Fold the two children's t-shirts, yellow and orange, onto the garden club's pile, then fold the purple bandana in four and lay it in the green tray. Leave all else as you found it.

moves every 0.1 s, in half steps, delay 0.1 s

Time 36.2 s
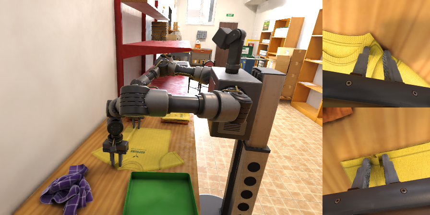C522 R467656544500600500599500486024e506557581 L454656445500600500401500514027e482556400

R502504502500500500493 L500504500500500500490
L500504500500500500490
L500502500500500500490
R500504500
L498504500500500500503
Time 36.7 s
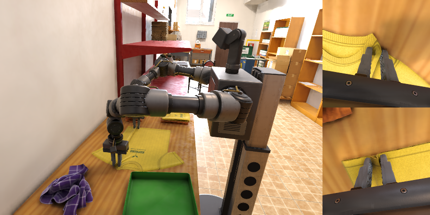C522 R467656544499600500599501486018e506557581 L454656445500600500401500514017e482556400

hold
R500504500500500498494 L498502500500500500494
L500502500500500500490
L500504500500500500490
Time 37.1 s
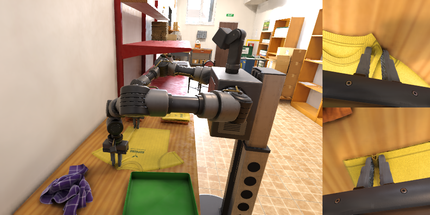C522 R467656544500600500599500486012e506557581 L454656445500600500401500514016e482556400

hold
R500504500500500500496 L498502498500500502497
hold
hold
